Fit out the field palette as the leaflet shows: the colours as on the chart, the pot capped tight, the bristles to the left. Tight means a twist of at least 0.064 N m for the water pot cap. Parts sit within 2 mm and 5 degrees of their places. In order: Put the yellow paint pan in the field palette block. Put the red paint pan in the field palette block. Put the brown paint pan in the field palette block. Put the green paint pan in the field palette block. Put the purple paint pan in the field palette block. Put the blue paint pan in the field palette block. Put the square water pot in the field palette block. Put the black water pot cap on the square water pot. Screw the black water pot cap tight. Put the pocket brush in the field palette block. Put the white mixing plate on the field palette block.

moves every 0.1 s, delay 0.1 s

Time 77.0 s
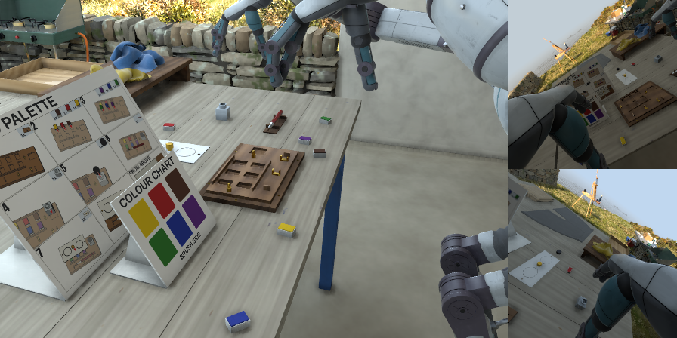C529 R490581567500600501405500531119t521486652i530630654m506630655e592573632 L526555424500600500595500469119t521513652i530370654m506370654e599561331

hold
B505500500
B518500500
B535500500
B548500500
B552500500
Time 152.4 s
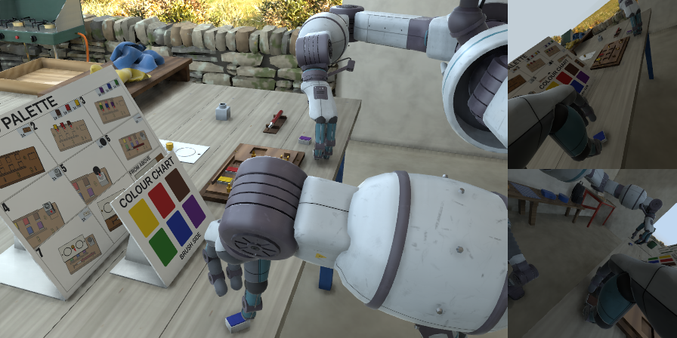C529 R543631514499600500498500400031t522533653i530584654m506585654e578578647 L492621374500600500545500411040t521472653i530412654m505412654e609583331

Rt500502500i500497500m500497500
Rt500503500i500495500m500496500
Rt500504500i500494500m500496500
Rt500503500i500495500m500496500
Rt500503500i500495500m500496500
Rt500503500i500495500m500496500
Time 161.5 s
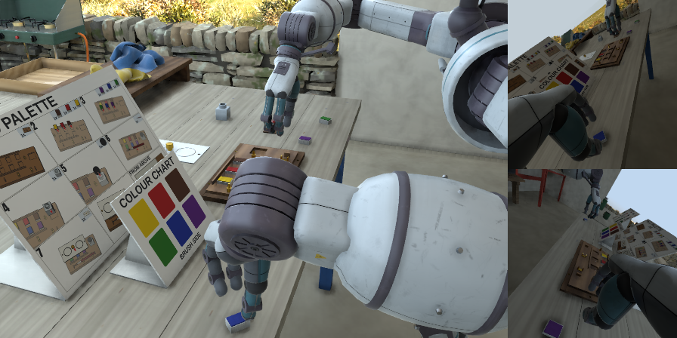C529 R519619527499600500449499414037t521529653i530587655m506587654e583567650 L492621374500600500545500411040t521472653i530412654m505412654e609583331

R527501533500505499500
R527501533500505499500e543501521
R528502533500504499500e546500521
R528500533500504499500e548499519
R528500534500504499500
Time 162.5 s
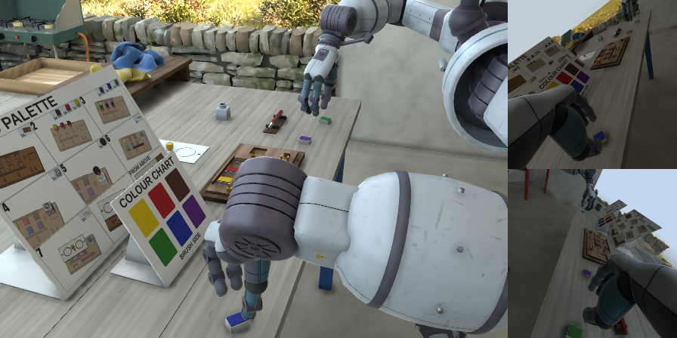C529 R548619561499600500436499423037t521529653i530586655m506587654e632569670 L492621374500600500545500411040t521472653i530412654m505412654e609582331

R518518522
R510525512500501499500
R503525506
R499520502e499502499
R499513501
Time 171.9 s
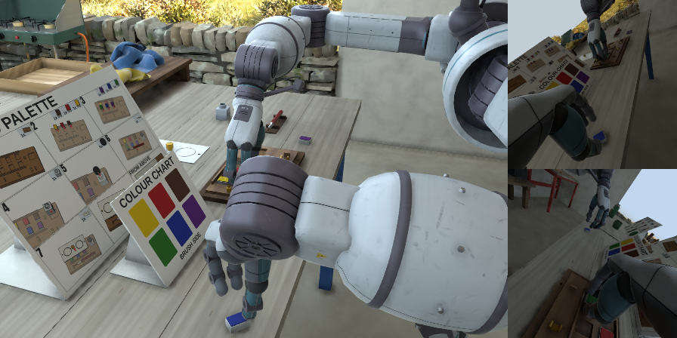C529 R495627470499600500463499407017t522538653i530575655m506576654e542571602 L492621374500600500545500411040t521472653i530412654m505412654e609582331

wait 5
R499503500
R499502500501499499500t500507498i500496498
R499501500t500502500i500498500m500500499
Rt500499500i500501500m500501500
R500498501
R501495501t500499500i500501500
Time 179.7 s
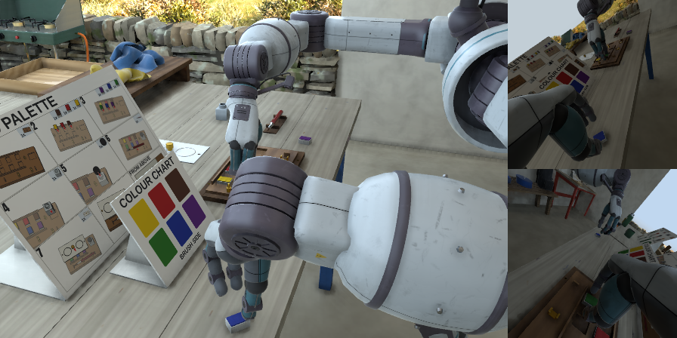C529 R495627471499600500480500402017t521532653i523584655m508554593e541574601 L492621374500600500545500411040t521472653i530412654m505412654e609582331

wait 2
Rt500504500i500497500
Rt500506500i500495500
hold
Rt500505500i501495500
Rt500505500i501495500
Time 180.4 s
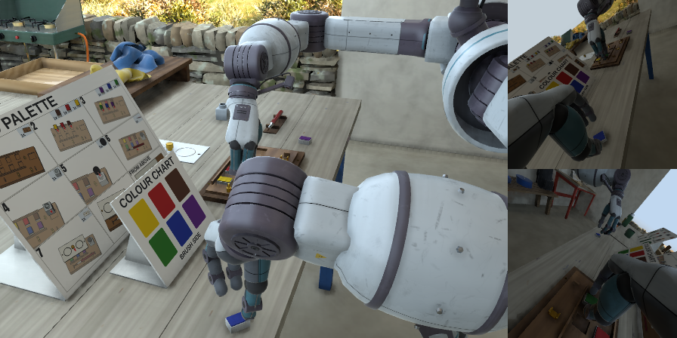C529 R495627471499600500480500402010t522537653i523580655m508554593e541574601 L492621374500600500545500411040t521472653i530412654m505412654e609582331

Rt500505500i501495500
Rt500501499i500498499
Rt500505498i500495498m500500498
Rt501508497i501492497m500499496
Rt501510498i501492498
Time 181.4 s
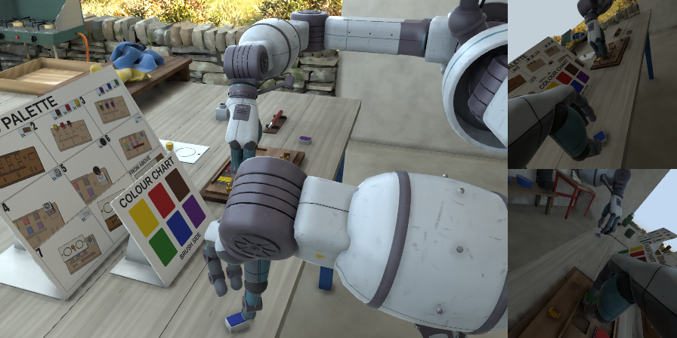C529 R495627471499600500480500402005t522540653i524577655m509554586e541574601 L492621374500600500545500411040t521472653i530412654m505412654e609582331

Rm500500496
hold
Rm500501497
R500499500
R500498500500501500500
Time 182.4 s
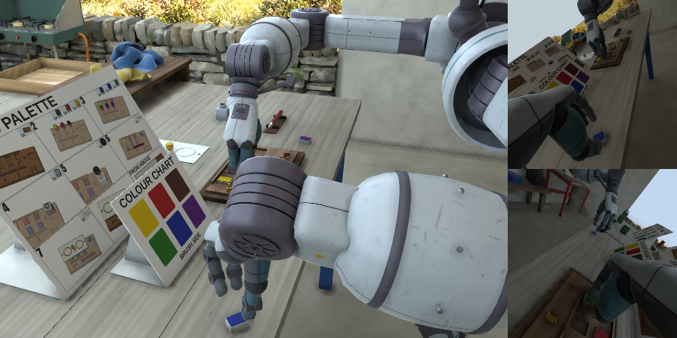C529 R494626470500600500473500404006t521540653i524577655m509556579e541573601 L492621374500600500545500411040t521472653i530412654m505412654e609582331

hold
hold
hold
R500500500500501500500
hold
hold
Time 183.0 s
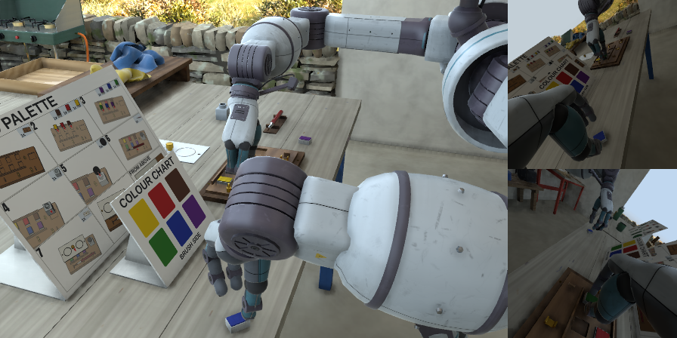C529 R493626470500600500468500405006t521540653i524577655m509556579e541572601 L492621374500600500545500411040t521472653i530412654m505412654e609582331

hold
R500501500
hold
R500502500
hold
hold
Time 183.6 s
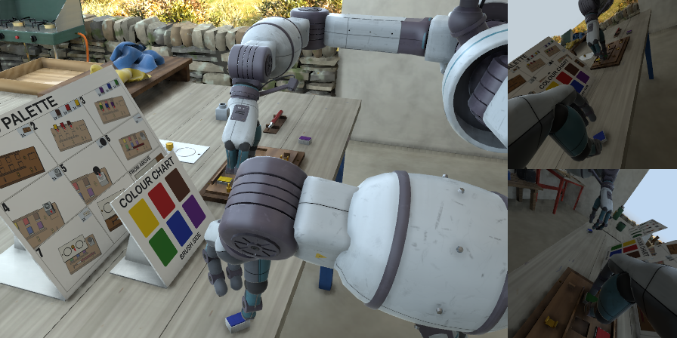C529 R493627470500600500468500405006t521540653i524577655m509556579e541572601 L492621374500600500545500411040t521472653i530412654m505412654e609582331

R500501500
hold
R501502500
R500502500
hold
R500503500
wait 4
R500502500
R500501500t501506498i501494498
Rt500502500i500498500
Rt500499500i500501500
hold
Rt500499500i500501500
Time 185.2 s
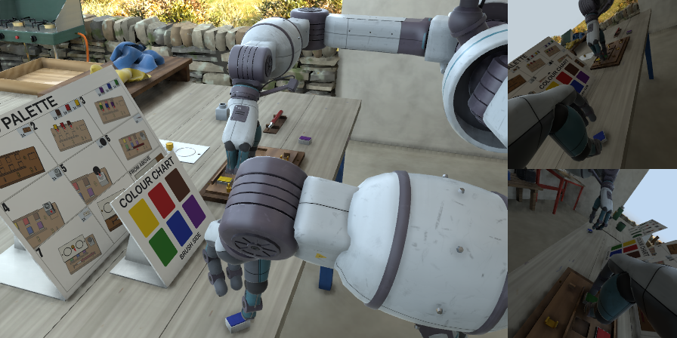C529 R493627470500600500468500405007t521539653i523577655m509556579e541573601 L492621374500600500545500411040t521472653i530412654m505412654e609582331

Ri500501500
Rt500497500i499504500
Rt500496500i499505500
Rt500495500i499505500
hold
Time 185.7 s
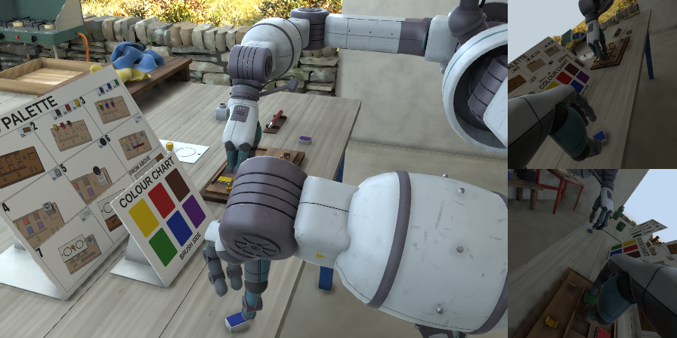C529 R493627470500600500468500405012t521536653i523581654m509556579e541573601 L492621374500600500545500411040t521472653i530412654m505412654e609582331

Rt501497500
Ri500502500
Rt501499500
Rm500499514
Rt500502500i500500501
Rt500506499i500496500m500499508
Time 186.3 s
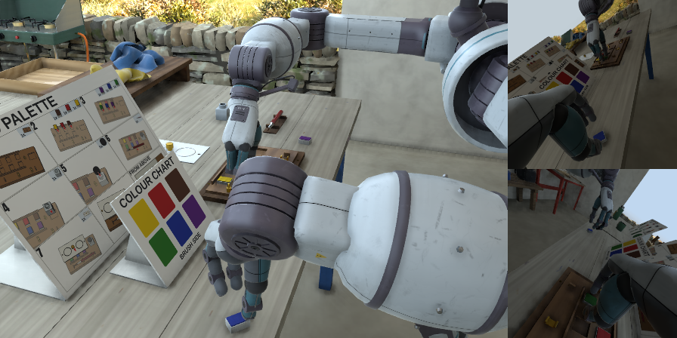C529 R493627470500600500468500405015t522533653i523583654m509554587e541573601 L492621374500600500545500411040t521472653i530412654m505412654e609582331

R500499500t501509498i501493498m500500497
R500496501t500499500i499500500m500500501e500493500
R500490501i499503501
R500490501m500500503
Ri500501500m500500501
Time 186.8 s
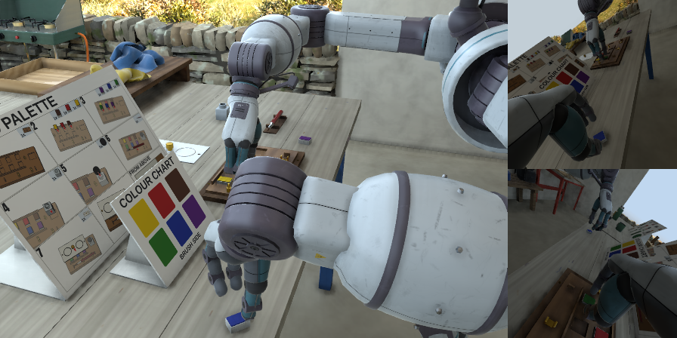C529 R493625470500600500468500405012t522535653i523582655m509554592e541571601 L492621374500600500545500411040t521472653i530412654m505412654e609582331

hold
hold
R500497500
R500494500
R502489503
R505485508t500499500i500501500
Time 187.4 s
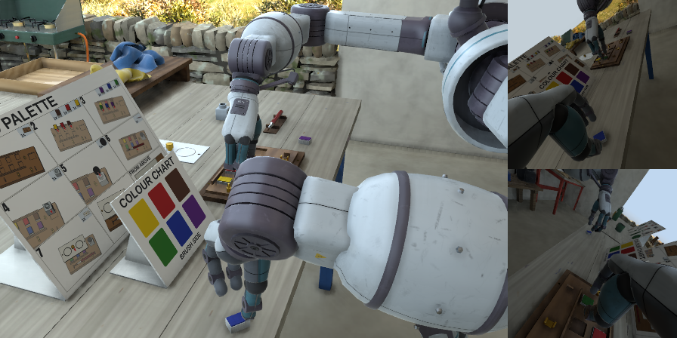C529 R493623470500600500468500405013t522534653i523582655m509554592e541570601 L492621374500600500545500411040t521472653i530412654m505412654e609582331

R511486518
R517491527500501500500t500498500e515494529
R521497534500502500500e519494534
R522499536500503500500i500501500e522496537
R522500536500503499500e523500536
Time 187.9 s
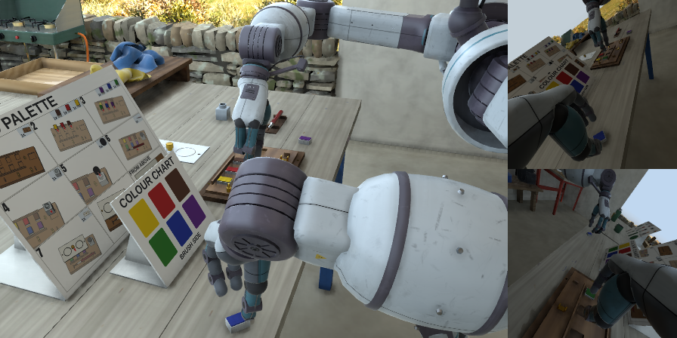C529 R500618480499600500466500406015t521533653i523583655m509554592e547567612 L492621374500600500545500411040t521472653i530412654m505412654e609583331

R522500536t500498500i499502500e524499534
R521500536501502499500
R521501536501503499500
R522501535500503499500i500501500
R523501536500503499500t500499500i500501500e531499533
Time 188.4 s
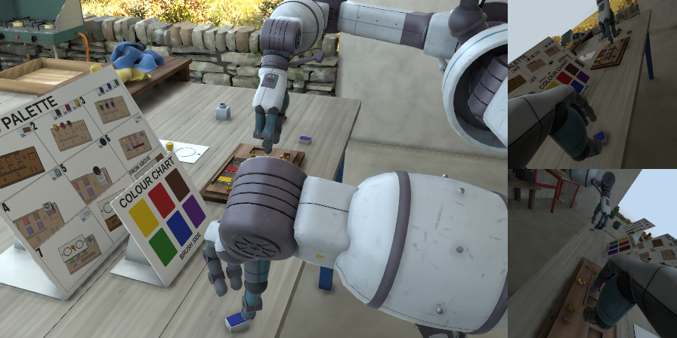C529 R511618498499600500462500408018t521531653i523585655m509554592e560566630 L492621374500600500545500411040t521472653i530412654m505412654e609582331

R524500537i500501500
R523500537501502500500
R523501537500503500500
R522502537500503499500e539501531
R523502538500503499500
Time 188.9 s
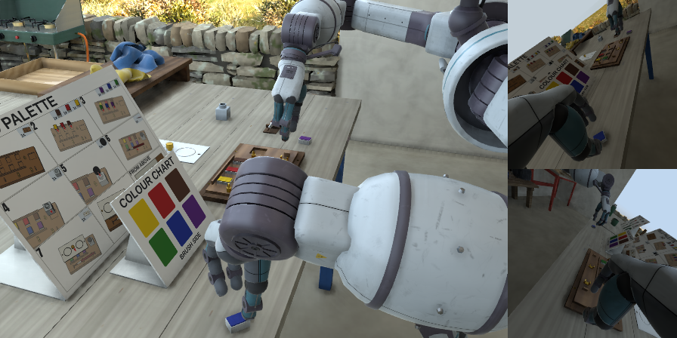C529 R523618516499600500458499409019t521530653i523586655m509554592e577567646 L492621374500600500545500411040t521472653i530412654m505412654e609582331

R523502537501503499500
R521509531
R516519524
R509526515e518511510
R504526507e508510504
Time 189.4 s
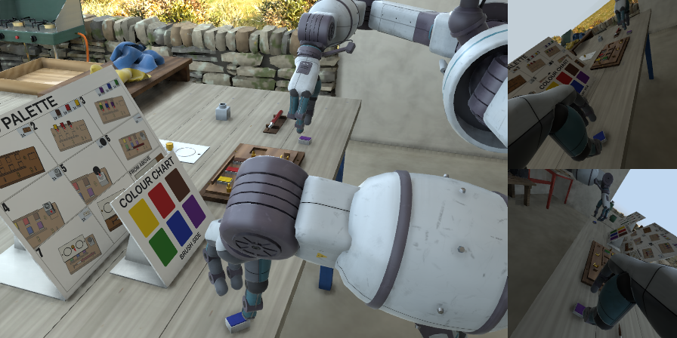C529 R533622533499600500454500411020t521530653i523586655m509554592e596570658 L492621374500600500545500411040t521472653i530412654m505412654e609583331

R501521501e501508500
R500514499
R499507499
hold
hold
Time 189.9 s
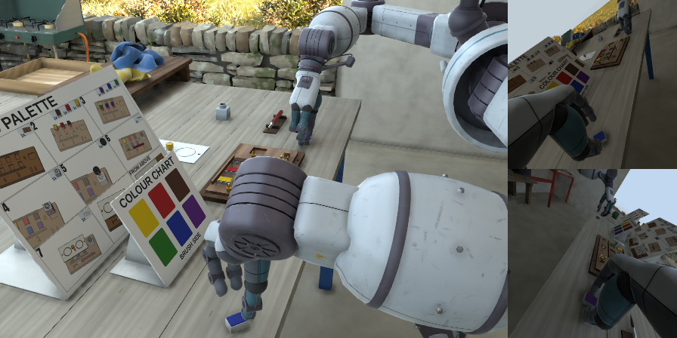C529 R534631535500600500454500411020t521530653i523586655m509554592e598574659 L492621374500600500545500411040t521472653i530412654m505412654e609582331

hold
Rt500501500i500498500
Rt500502500
R501499500t500499500i500501500
Rt500500501i500499500
Rt500503500i500496500m500500499
Rt500501500i500499500m500500501
Rt500504500i500497500m500500501
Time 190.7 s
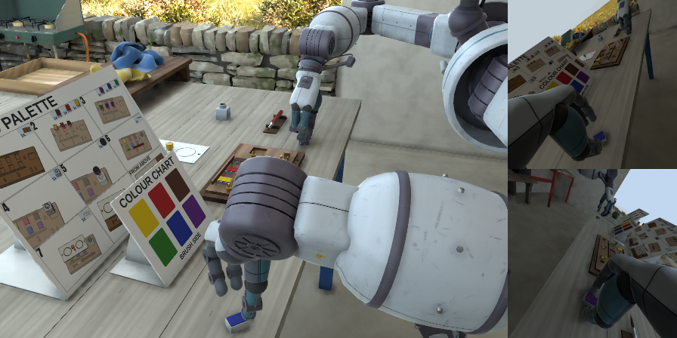C529 R534631535500600500454500411016t521532653i523583655m509554592e598574659 L492621374500600500545500411040t521472653i530412654m505412654e609582331

Rt500504500i501496500
Rt500504500
Rt500504500i500495500
Rt500504500i500496500
Rt500504500i500496500
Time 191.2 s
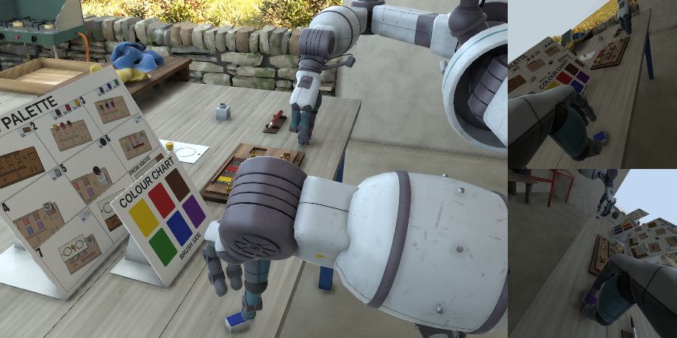C529 R534631535500600500454500411008t521537653i523578655m509554593e598574659 L492621374500600500545500411040t521472653i530412654m505412654e609582331

Rt500500499i500499500
Rt500503499i500496499m500500499
Rt500507498i501493498m500500496
Rt501509498i502491497
Rm500500496
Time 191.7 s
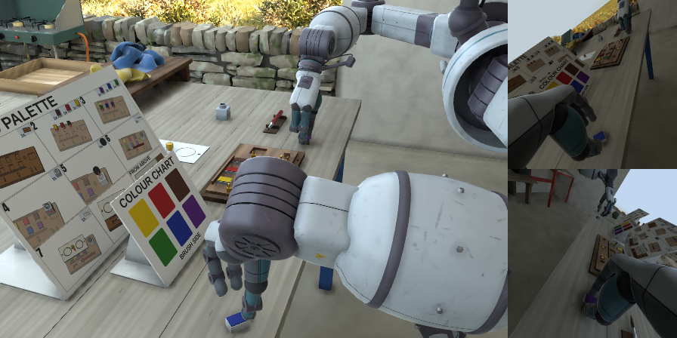C529 R534631535500600500454500411006t521539653i524576655m509554591e598574659 L492621374500600500545500411040t521472653i530412654m505412654e609582331

Rt501509498m500500496
Rm500500496
Rm500500496
Rm500500496
hold
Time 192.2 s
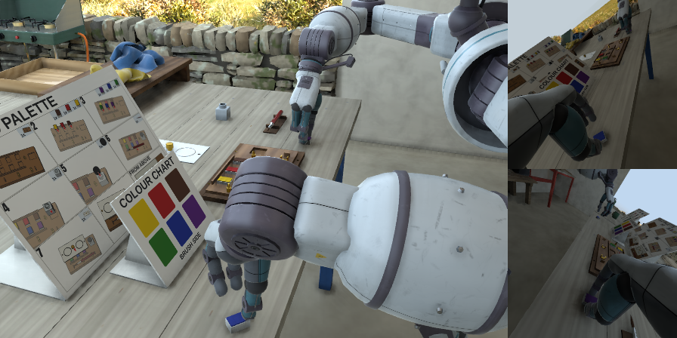C529 R534631535500600500454500411006t521539653i524575654m509554584e598574659 L492621374500600500545500411040t521472653i530412654m505412654e609582331

Rt502509498m500500496
hold
R500498500
R500494499m500501498
R499486500
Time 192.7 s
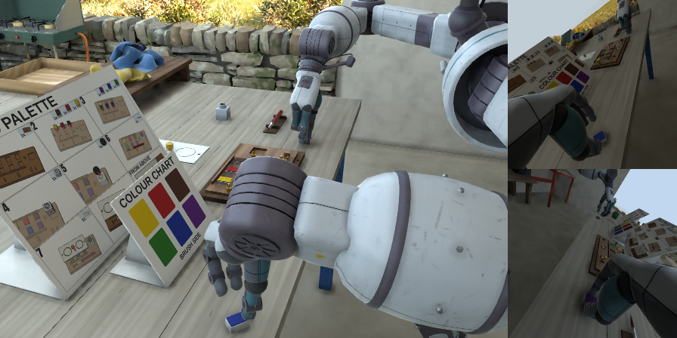C529 R534630535500600500454500411006t522539653i524576654m509554580e598574659 L492621374500600500545500411040t521472653i530412654m505412654e609582331

R499477500
R497471496
R493470490500499500500e486482492
R486476481e475484486
R479487473500498500500e466489480
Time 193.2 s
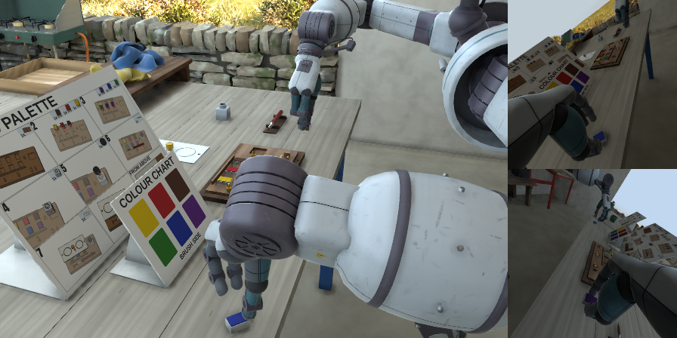C529 R532618532499600500455500411006t522539653i524576654m509555578e596569658 L492621374500600500545500411040t521472653i530412654m505412654e609582331

R475496468
R473500468500498500500
R475501469500498500500
R476501468e465499472
R477500467499498501500e468496472
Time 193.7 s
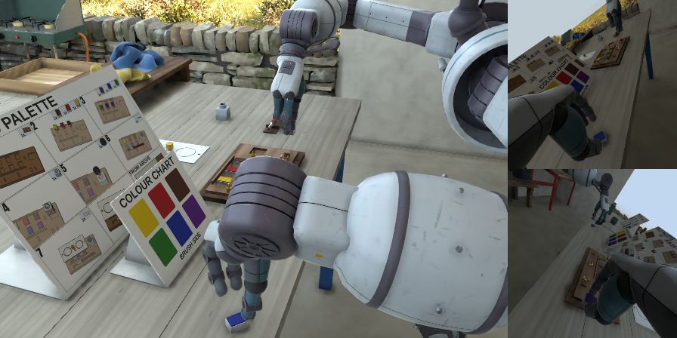C529 R520616517500600501458501409006t522539653i524576654m509555578e577566646 L492621374500600500545500411040t521472653i530412654m505412654e609582331

R477500467499498501500
R476501468
R475503469500498501500
R475505470
R477507471500498501500e477503473
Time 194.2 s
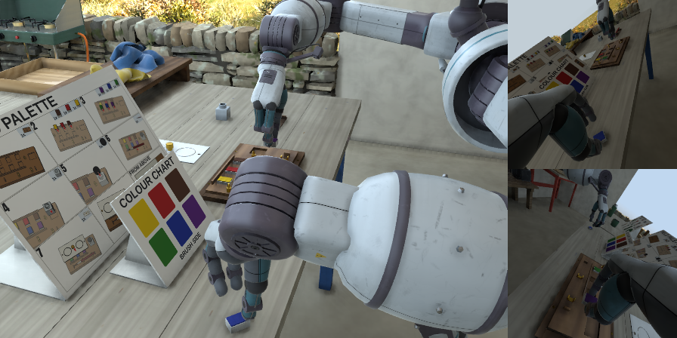C529 R508617501500600501461501408006t522539653i524576654m509555578e561566632 L492621374500600500545500411040t521472653i530412654m505412654e609582331

R483513479e484505480
R490518488e491508489
R496520497e497511496
R499515500e500508501
R500507500
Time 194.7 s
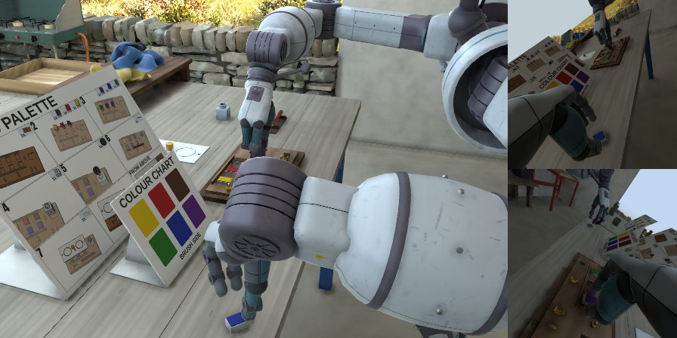C529 R501625493500600501462501407006t522539653i524576654m509555578e554570622 L492621374500600500545500411040t521472653i530412654m505412654e609583331

hold
hold
hold
R500500501500499500500
R499500501500498500500
R499501501t503508498
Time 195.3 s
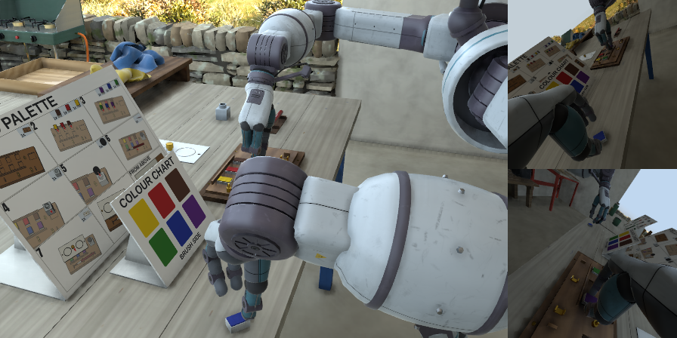C529 R502626493499600500462500407006t522539653i524576654m509555578e554571623 L492621374500600500545500411040t521472653i530412654m505412654e609583331

R499502501
hold
R499501500
R500502500
hold
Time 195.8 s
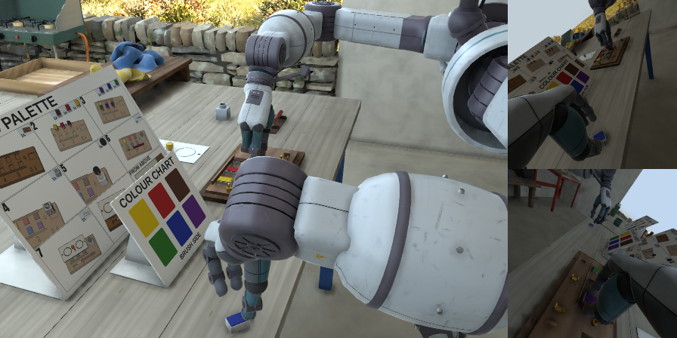C529 R501626493499600500464500407006t523539653i524576654m509555578e554571623 L492621374500600500545500411040t521472653i530412654m505412654e609583331

R500502500
R500502500
R500502500
R500502500
R500503500
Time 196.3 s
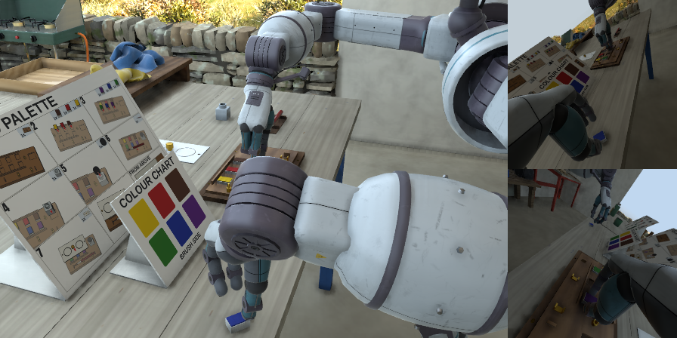C529 R501627493499600500464500407006t523539653i524576654m509555578e554572623 L492621374500600500545500411040t521472653i530412654m505412654e609583331

hold
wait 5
R500502500500499499500
Rt500506499i500494499
R500501500t500502500i500498500
Rt500499500i500501500
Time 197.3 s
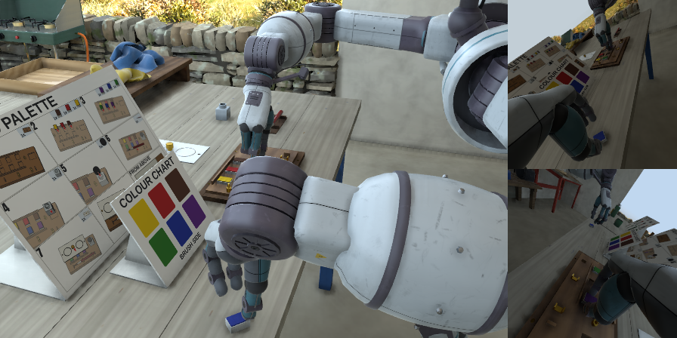C529 R501627493500600500465500407006t523539653i524575655m509555578e554572623 L492621374500600500545500411040t521472653i530412654m505412654e609583331

hold
Ri500501500
Rt501499500i500502500
Rt501497500i500504500
Ri500504500
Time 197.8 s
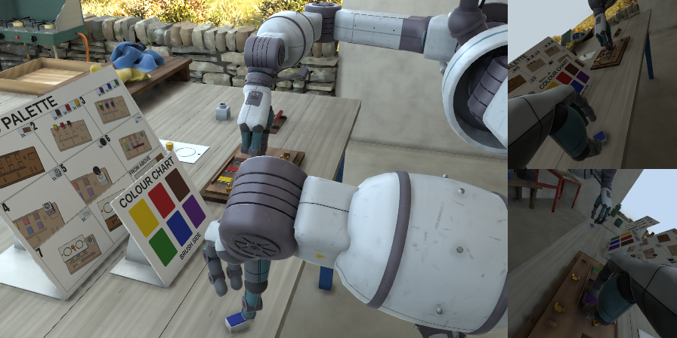C529 R501627493500600500465500407009t523537653i524577654m509555578e554572623 L492621374500600500545500411040t521472653i530412654m505412654e609583331

Rt501497500i500504500
R500501500
Rt500498500
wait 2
R500500500t498499500i498504501m500499514
R500498500t498504499i499500500m500499513
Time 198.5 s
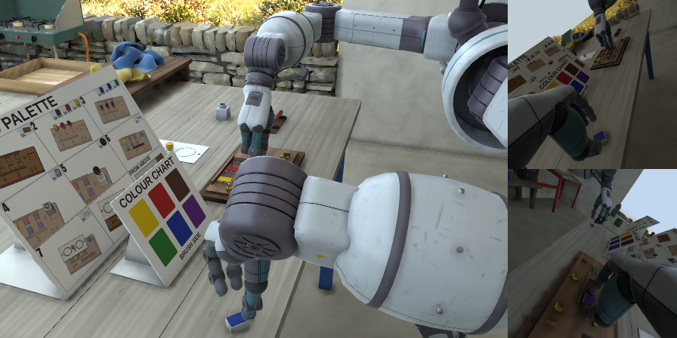C529 R501627493500600500464500407013t523534653i524580654m509555579e554572623 L492621374500600500545500411040t521472653i530412654m505412654e609583331

R500494500t499508499i500496499m500500506
R499490500t500509498i501492498m500500496
R499486500t500496501i500502501m499500503
R500483501i499505502m499500503
R499481504m500500503e502488502
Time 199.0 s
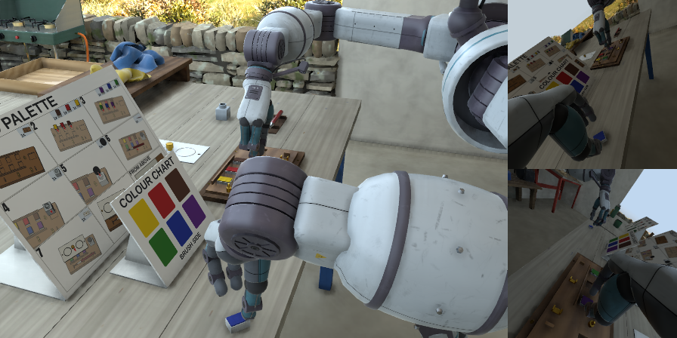C529 R501623493500600500465500407008t522538652i524579654m509554590e554571623 L492621374500600500545500411040t521472653i530412654m505412654e609583331

R498480508i499502500m500501502e504486504
R495482514500505500500
R492486521500511500500
R491492528500515500500t500498500i500502500m500500501
R491495531500516500500i500501500
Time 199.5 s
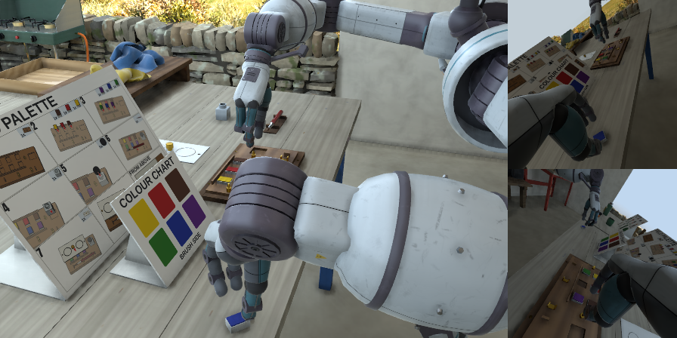C529 R499614500500600500456500410015t522534653i523583655m508555593e557565626 L492621374500600500545500411040t521472653i530412654m505412654e609582331

R492497531500517500500t500496500i500503500
R492498530500517500500t500498500i500501500e517490517
R492499529501517500500t500497500i499503500
R492498530501517500500t500499500i499501500
R492498530500516501500t500496500i499504500
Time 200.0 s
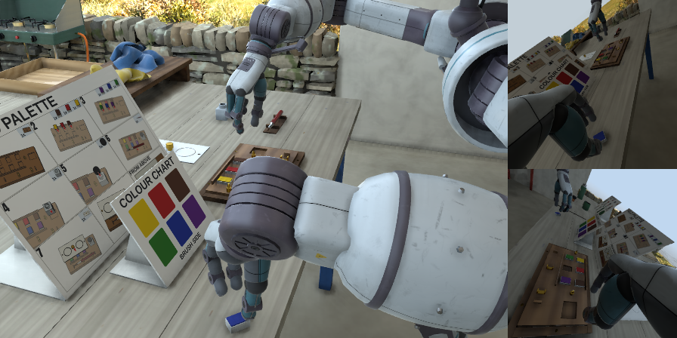C529 R494613515500600500431500427020t521530653i522586655m508554593e565561635 L492621374500600500545500411040t521472653i530412654m505412654e609582331

R491498531500516501500t500499500i500501500
R491499530501516500500t500496500i499504500
R491499529501517500500t500499500i500501500e513493511
R491499529500517500500t500496500i499504500e513493510
R491499530500517500500t500499500i500501500
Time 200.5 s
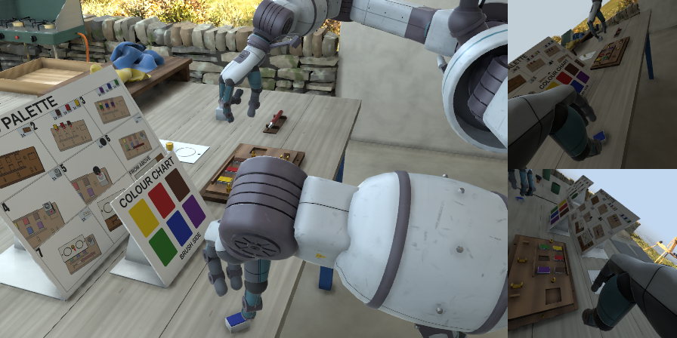C529 R490612530500600500413500450025t521527653i522589655m509554593e573559642 L492621374500600500545500411040t521472653i530412654m505412654e609583331

R492498530501516500500t500496500i499504500
R493499530501516500500t500499500i500501500
R492498530501517500500t500496500i499504500
R490499531501517500500t500499500i500501500e510497508
R490500531501517500500t501496500i500504500e509494506
